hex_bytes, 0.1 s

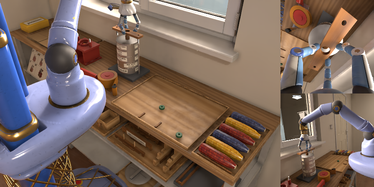R -75 592 1387, 0 100 0, 67 0 74, 51, tips 0 -31 147, 29 18 147, -29 19 147. Base. Camera 1591, -1 59 81, 100 2 0

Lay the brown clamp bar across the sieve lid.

8027FB8108017FF80EBED800800800800800800800800800800800800
